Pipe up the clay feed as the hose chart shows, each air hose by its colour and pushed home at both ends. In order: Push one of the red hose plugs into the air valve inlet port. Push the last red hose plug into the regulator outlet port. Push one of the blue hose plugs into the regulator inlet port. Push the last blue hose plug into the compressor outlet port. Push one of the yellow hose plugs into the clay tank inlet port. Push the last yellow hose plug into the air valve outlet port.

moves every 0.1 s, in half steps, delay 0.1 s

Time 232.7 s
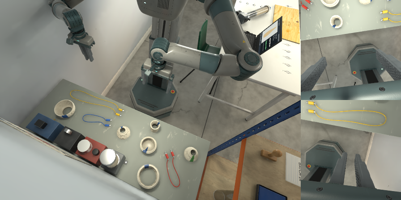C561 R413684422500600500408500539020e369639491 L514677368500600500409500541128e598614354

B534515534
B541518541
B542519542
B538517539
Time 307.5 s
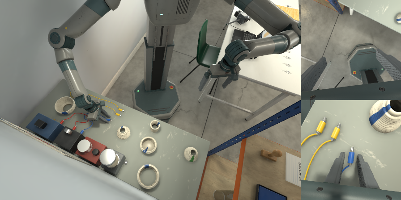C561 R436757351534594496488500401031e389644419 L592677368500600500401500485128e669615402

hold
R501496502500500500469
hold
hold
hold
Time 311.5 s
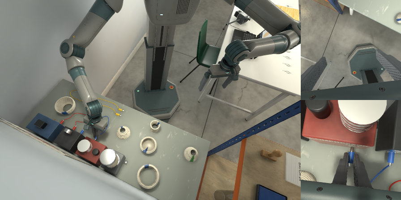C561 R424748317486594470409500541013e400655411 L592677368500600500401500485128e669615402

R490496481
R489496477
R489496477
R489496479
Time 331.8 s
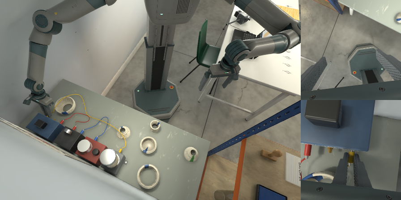C561 R337747354488595472409500542014e377626427 L592677368500600500401500485128e669615402

hold
R495496488
hold
R498496493
R501496502
R502496507
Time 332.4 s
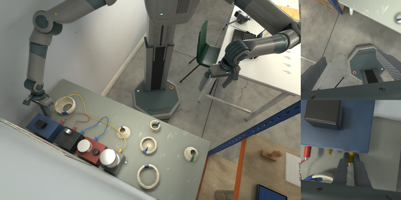C561 R337748353487595472409500542014e378626426 L592677368500600500401500485128e669615402

hold
R505496505
hold
hold
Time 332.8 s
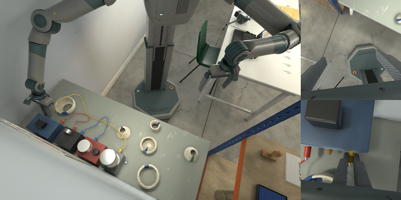C561 R337748353486595470409500542014e377625427 L592677368500600500401500485128e669615403

R505496505500500500521
R503496503
hold
R500496500
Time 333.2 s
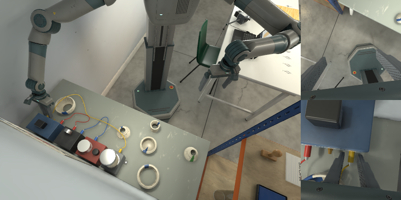C561 R337748354486594470409500542035e377624428 L592677368500600500401500485128e669614403

R502492500
R503472505
R505446512
R512418519
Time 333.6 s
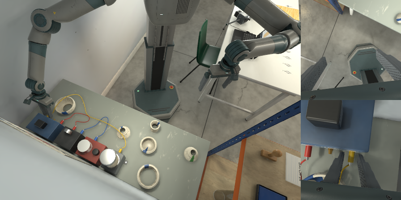C561 R337746354486595470409500542035e376623428 L592677368500600500401500485128e669615403

R520402526500500500540
R537400534500500500540
R553408544500498500540
R566416550500498498535
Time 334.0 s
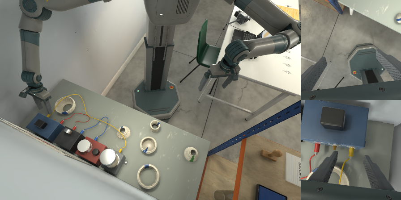C561 R340732357486594470409500542075e371607433 L592677368500600500401500485128e669614403

R571424553
R564436547500500498500
R554450538
R535470523
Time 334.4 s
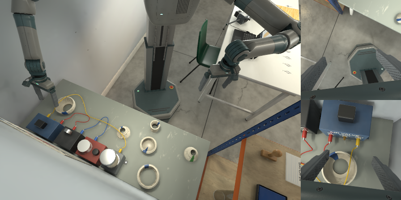C561 R351718365486594470409500542110e369589439 L592677368500600500401500485128e669615403

hold
R507494506
hold
hold
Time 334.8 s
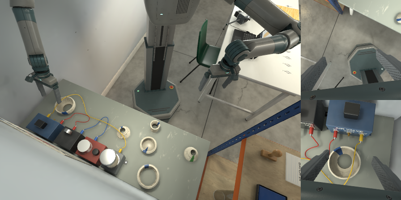C561 R355715368486594470409500542110e369584440 L592677368500600500401500485128e669615402

R503498503
hold
hold
hold
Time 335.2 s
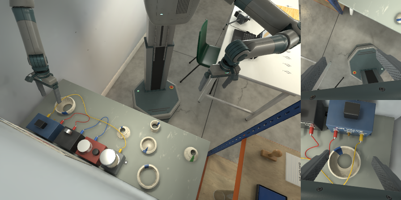C561 R355715368486595470409500542110e369584441 L592677368500600500401500485128e669614403

hold
hold
hold
hold
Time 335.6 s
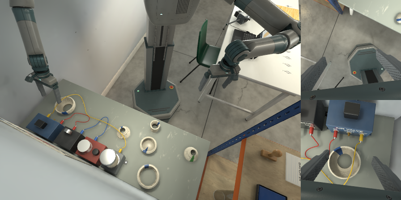C561 R355715368486595470409500542110e369584441 L592677368500600500401500485128e669615403

hold
hold
hold
hold
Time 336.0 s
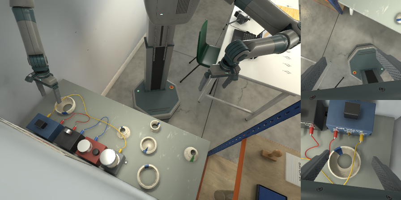C561 R355715368486595470409500542110e369584441 L592677368500600500401500485128e669615403

done
